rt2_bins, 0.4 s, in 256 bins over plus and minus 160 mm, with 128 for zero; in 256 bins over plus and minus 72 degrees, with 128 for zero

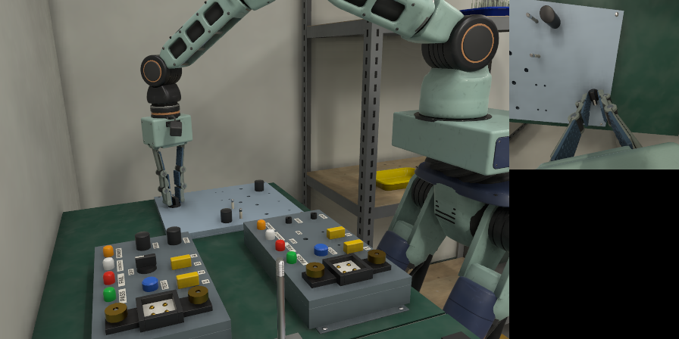R 594 -236 28, 0 0 -100, 94 35 0, 20. Base. Camera 713 704 348, -31 -91 -28, -94 33 -3

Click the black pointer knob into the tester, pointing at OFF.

0 128 128 128 128 128 126 253 128 128 128
